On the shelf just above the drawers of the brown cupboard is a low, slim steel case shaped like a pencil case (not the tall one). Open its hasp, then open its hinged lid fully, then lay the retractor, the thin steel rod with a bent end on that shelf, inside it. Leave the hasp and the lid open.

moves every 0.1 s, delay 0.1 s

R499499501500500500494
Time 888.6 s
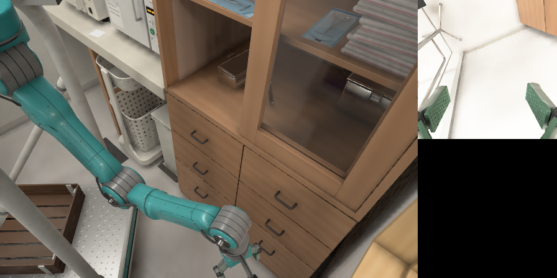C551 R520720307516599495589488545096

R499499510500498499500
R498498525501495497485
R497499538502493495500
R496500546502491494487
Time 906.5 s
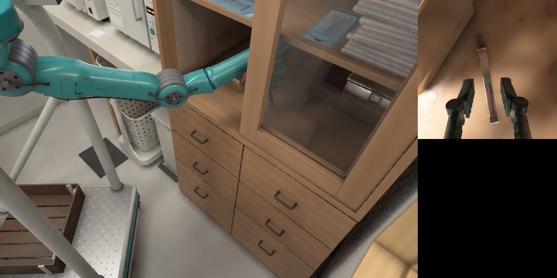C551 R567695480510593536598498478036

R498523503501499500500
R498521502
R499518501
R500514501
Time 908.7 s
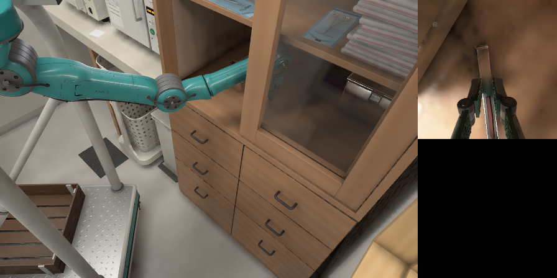C551 R566704479512593534596498472015

R495485476493524501500
R491486472492530501500
R486485471493532499500
R481485471494532497500
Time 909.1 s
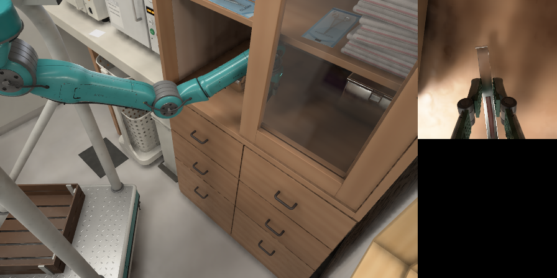C551 R563698468522596517576494435015

R474487471496529494500
R468489474498524492500
R461491479500516492500
R456493486502508492500
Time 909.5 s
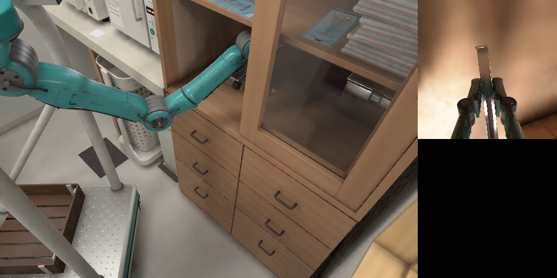C551 R549693457537593504547485413015

R453495495504499492500
R452496503505493493500
R452496512504489494500
R454495519503486494500
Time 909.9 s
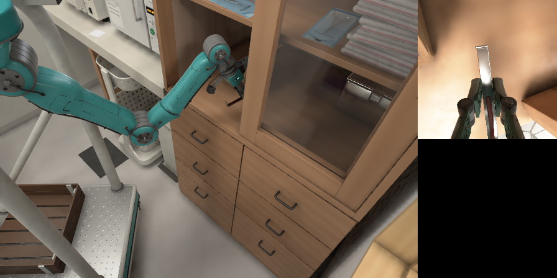C551 R528691458547587513552485416015

R462492526502486494500
R473490533502487495500
R488488538502489497500
R502488541503491499500
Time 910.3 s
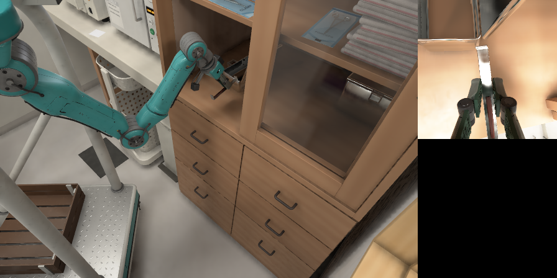C551 R517687472550583525565483426015

R514490542504494500500
R522493540504497501500
R528496538504500502500
R531497537504501502500
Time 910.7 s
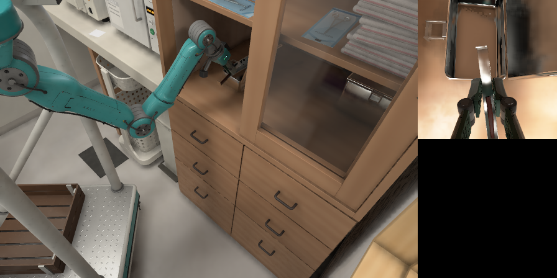C551 R526685490547583531569488429015

R532498536504501502500
R532499534504501502500
R525500527503501502500
R490498490499500499500
